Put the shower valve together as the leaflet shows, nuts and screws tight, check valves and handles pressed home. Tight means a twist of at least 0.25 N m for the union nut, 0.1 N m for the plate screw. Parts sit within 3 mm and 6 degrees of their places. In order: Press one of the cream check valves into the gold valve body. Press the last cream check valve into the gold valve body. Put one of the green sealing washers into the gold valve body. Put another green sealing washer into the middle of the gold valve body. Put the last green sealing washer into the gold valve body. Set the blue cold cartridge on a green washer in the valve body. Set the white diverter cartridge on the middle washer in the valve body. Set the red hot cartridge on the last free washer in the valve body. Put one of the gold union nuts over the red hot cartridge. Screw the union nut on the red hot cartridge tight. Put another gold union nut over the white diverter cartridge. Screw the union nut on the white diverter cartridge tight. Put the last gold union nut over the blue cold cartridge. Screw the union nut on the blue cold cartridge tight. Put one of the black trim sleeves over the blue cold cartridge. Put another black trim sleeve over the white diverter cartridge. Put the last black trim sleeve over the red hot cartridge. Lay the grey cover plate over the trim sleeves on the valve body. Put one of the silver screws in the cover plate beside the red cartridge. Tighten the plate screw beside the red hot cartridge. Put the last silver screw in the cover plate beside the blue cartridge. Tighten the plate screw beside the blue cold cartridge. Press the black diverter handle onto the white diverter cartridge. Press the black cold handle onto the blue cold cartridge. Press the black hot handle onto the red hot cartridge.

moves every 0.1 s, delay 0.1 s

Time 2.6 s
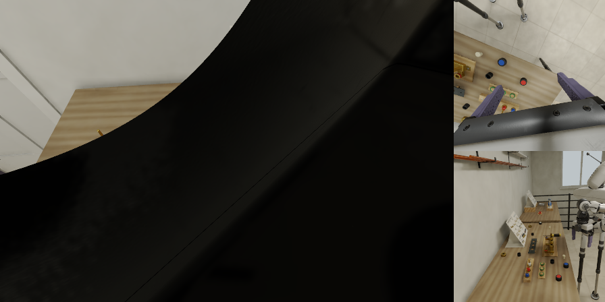C555 R415572270500600500425500433110e434536185 E458555

hold
E490495
E468484
E442471
E428464
E437468
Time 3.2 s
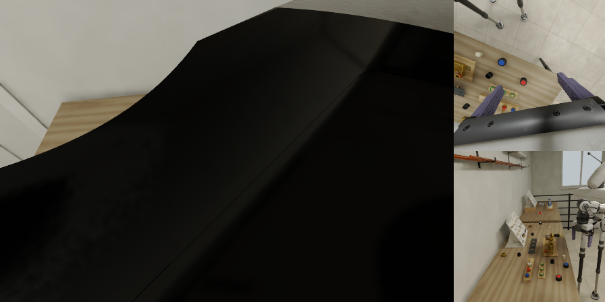C553 R414573262500600500430500428110e439537178 E454553

hold
hold
hold
hold
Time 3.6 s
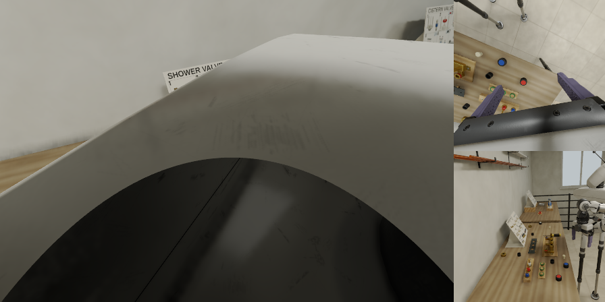C546 R407574239500600500450500414110e452539164 E440546

hold
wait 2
E508500
E532500
E565500
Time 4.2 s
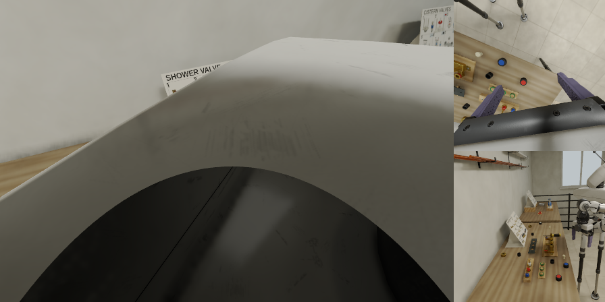C546 R407574238500600500451500413110e453539163 E440546

E598500
E619500
E621500
E604500
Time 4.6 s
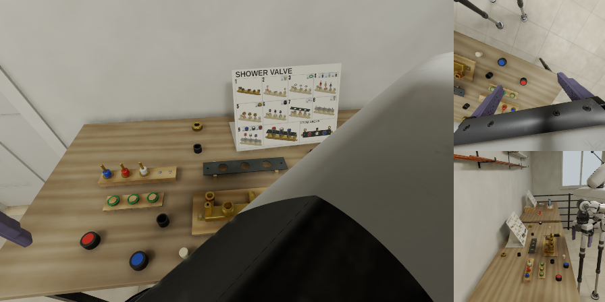C546 R418576264500600500425500434110e436541179 E458546

E570500
hold
hold
hold
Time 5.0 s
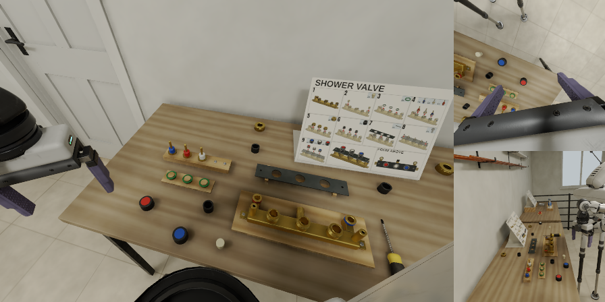C546 R439574298500600500407500463110e427539211 E479546

hold
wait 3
Re494508503
Re487518508
Re483524511
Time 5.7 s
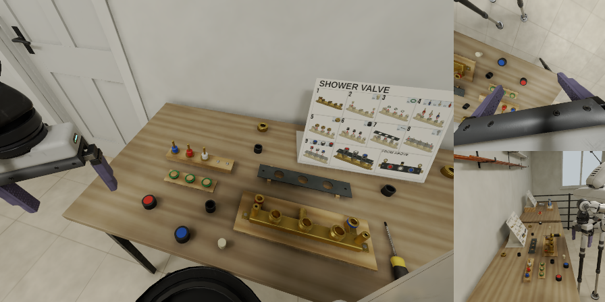C546 R440574299500600500406500465110e426540213 E480546

hold
Re495508504
hold
hold
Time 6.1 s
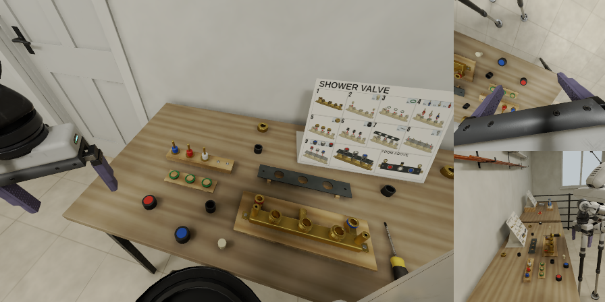C546 R441574299500600500406500465110e422546216 E480546

hold
hold
B500500498
B498501491
B495503478
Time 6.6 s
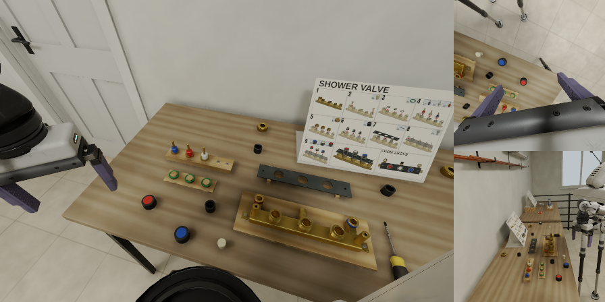C546 R441574299500600500406500465110e422547216 E480546

B491506464
B489508451
B487509441
B485510433
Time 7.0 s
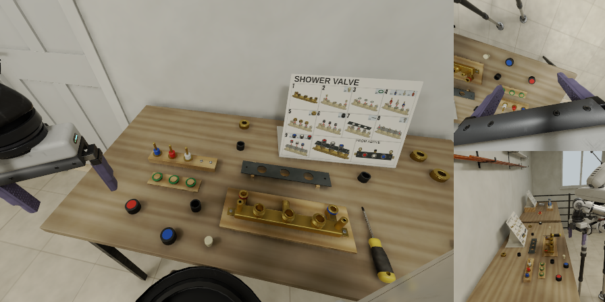C545 R436576289500600500406500465110e417548206 E480546

B483512426
B482513422
B482513420
B483512422
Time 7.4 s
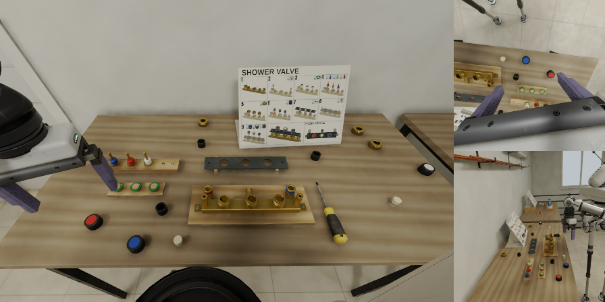C546 R437575298500600500405500468110e415548214 E480546

B484512425
B485511431
B486510439
B489508450
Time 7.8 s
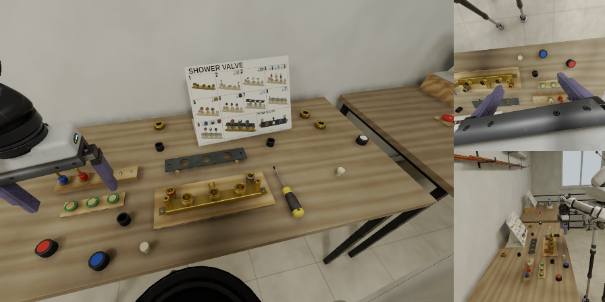C546 R437577295500600500405500468110e416549212 E480546

B491506462
B495503475
B497501488
hold
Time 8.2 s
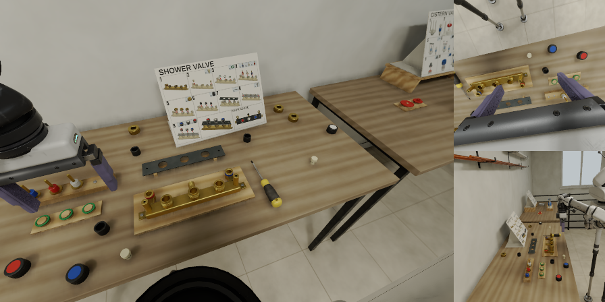C545 R432569296500600500406500466110e412541213 E480546

hold
hold
hold
hold
E507501
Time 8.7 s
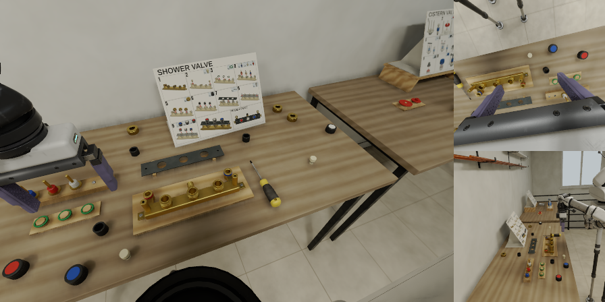C545 R431569295500600500406500466110e412541213 E480546

E526502
E548504
E560505
E551504
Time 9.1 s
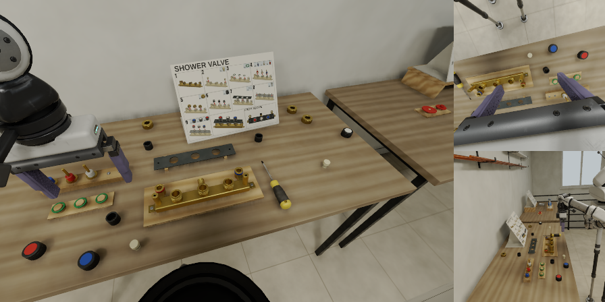C546 R441574301500600500404500472110e416546220 E486546

hold
hold
hold
hold
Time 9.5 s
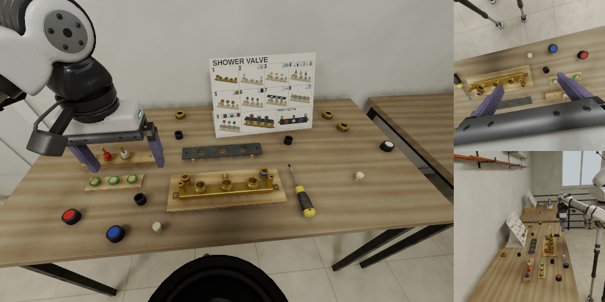C547 R452575304500600500401500490110e413548229 E494547

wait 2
R498509499500500500493
R496519498500500500479e498509493
R494531495e501506482
R492539493500500500464e502507478
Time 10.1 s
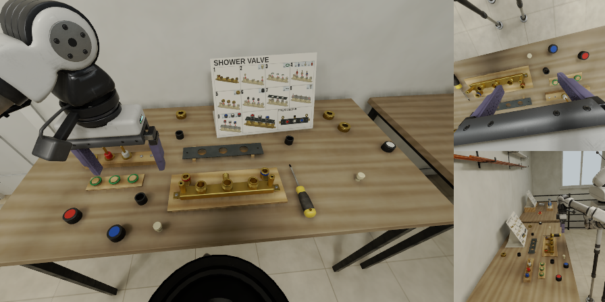C547 R452579304500600500400500490110e413549228 E494547

R490545493e500516480
R489547494500500500460e497524484
R490542494500500500460e497524487
R493533495500500500468e497519489
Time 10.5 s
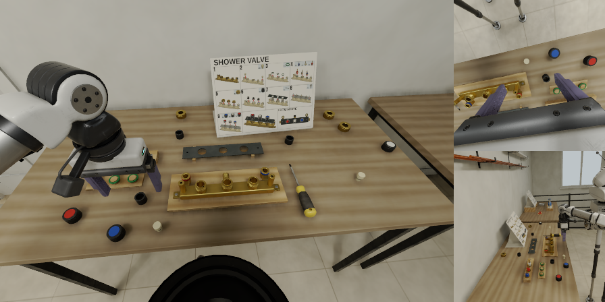C547 R448596302500600500400500490092e413555221 E494547

R495524496
R497516498
R498508499
hold
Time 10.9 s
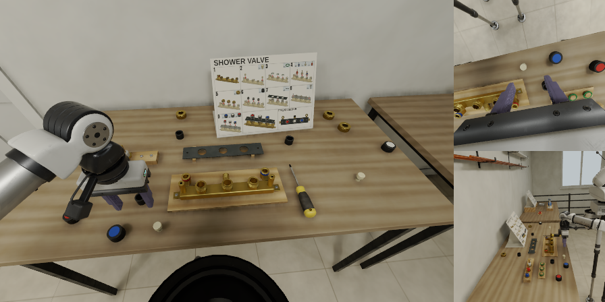C547 R446607300500600500400500490060e412561217 E494547

hold
hold
R503509500500500500496
R506519500500500500489
R510532500
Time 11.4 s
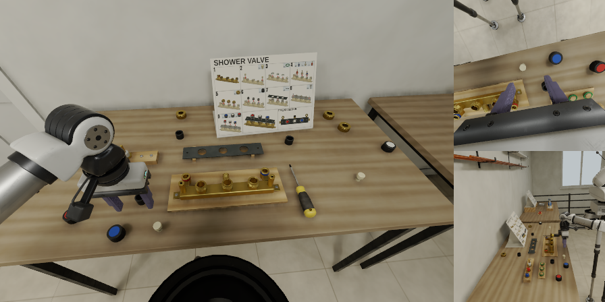C547 R446608300500600500401500490060e412562217 E494547

R512539500501499500493
R511539499
R508533499
R504525500
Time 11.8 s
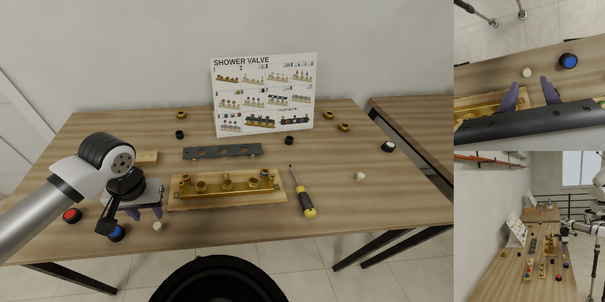C547 R450623300500600500401500489045e410569218 E494547

R502517500
R501509500
hold
R500500500
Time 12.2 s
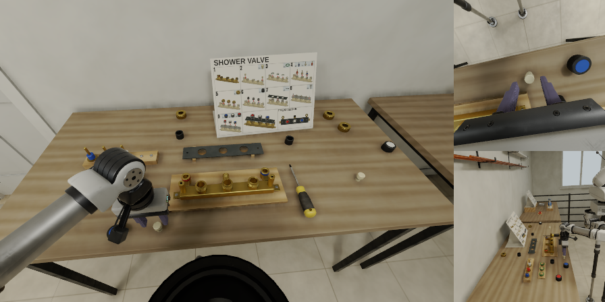C547 R451630300500600501401500489045e410572219 E494547

hold
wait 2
R500504500500500500497
R500508500499500500492
R500512500
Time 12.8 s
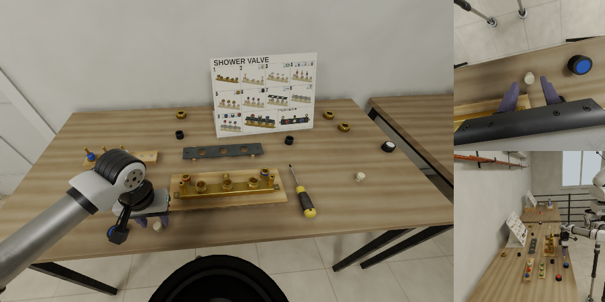C547 R451631300500600501401500489045e410573219 E494547

R500512501500501500492
R500511500
R500507500
hold
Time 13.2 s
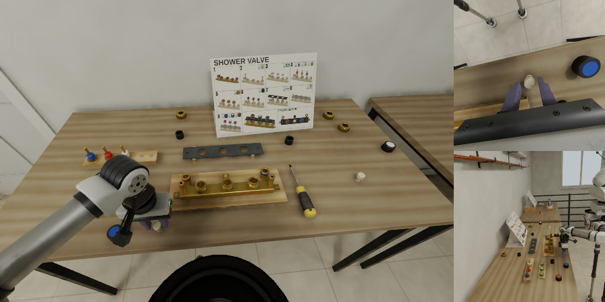C547 R451636300500600500400500490034e410575220 E494547

R500501500
hold
R500500500500500500476
hold
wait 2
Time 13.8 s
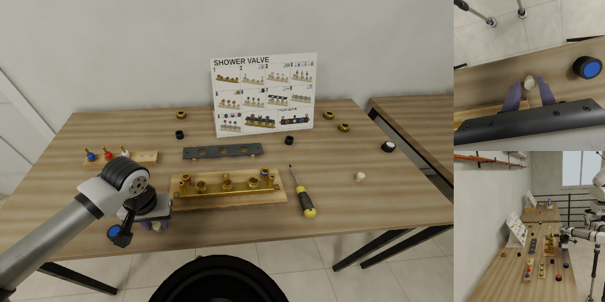C547 R451636300500600500400500490026e410575219 E494547

hold
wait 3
R500491500
R500480500
R500467500
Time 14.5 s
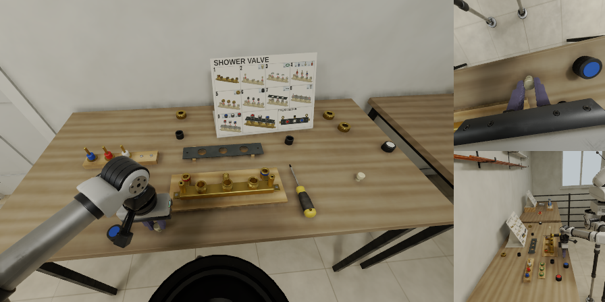C547 R451635300500600500400500490020e410575219 E494547

R501459502
R504456510
R507459521499500500500
R510473534
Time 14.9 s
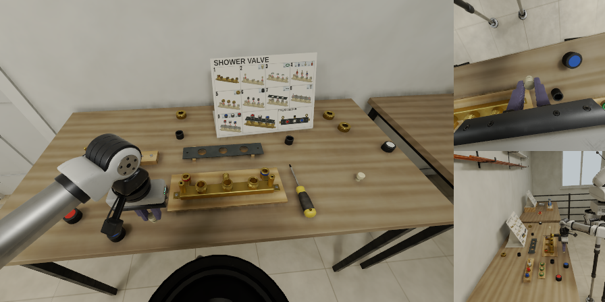C547 R452620301500600501400500490020e410567221 E494547

R513488545
R515497551
R516500552
R516501551
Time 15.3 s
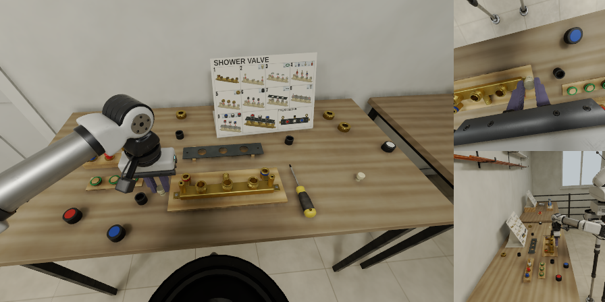C547 R456613318500600499400500490020e408560242 E494547

R515503548
R514510536
R513517522
R510519510
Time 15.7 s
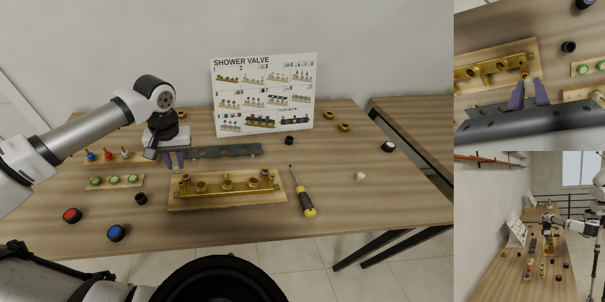C547 R463614336500600499400500490020e411560263 E494547

R507515504
R504509500
hold
R500500500
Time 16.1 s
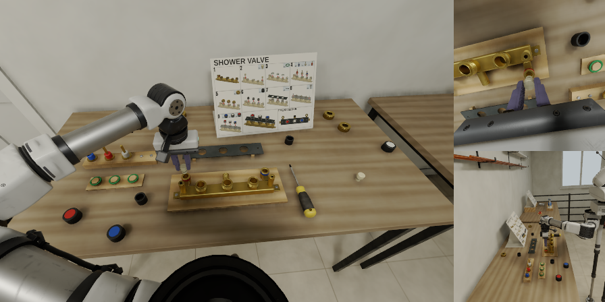C547 R466620339500600500400500490020e411562267 E494547

hold
hold
R500501500500499500500
R500503500
R499506500
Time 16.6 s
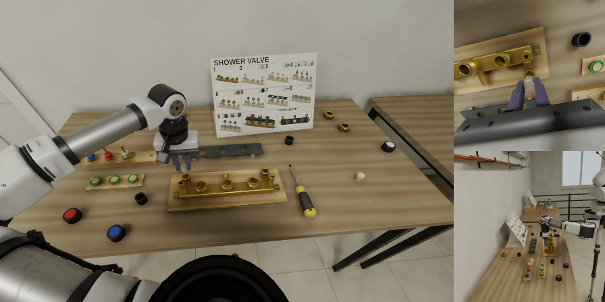C547 R466621339500600500401500489020e411562267 E494547

R499506500
R499506500
R499505500501500500500
R500506500
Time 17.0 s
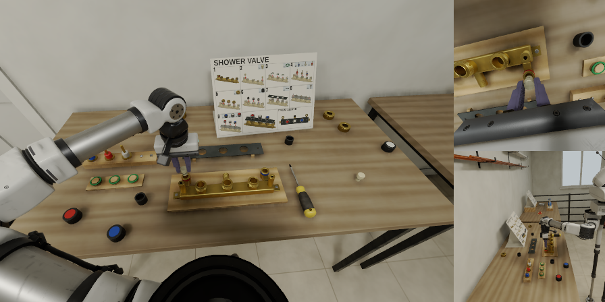C547 R465623339500600500401500489020e411563267 E494547

R500506500
R500506500
R500506500
R500506500
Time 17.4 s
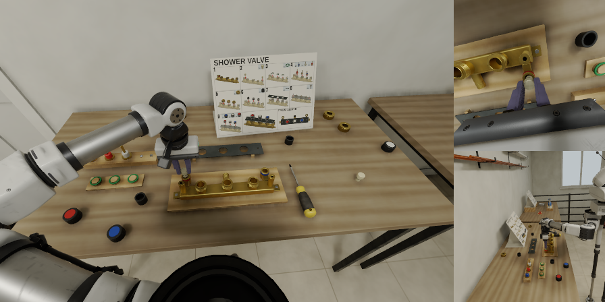C547 R465625339500600500401500489020e411565266 E494547

R500500500
hold
hold
hold
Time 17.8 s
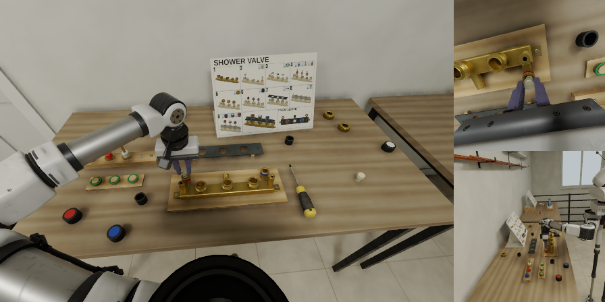C547 R465626339500600500401500489020e411565266 E494547

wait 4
R501501499
R501502499
R501503500
R501504500
R500505500
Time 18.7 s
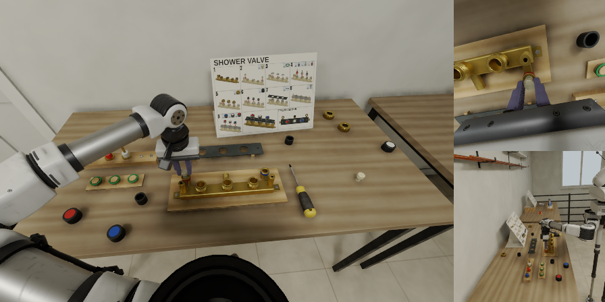C547 R466626339500600500401500489020e411565266 E494547

R500505500
R500505501
R500504501
R500504500
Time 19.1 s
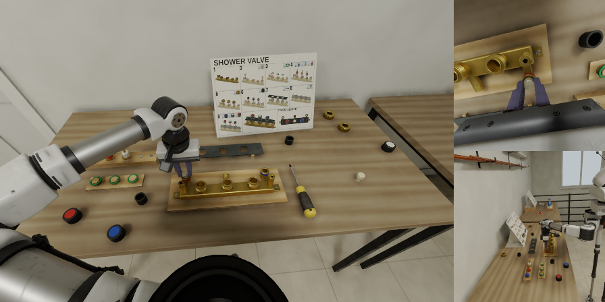C547 R466628339500600500401500489020e411566267 E494547

R500504500
R500505500
R500505500
R500505500
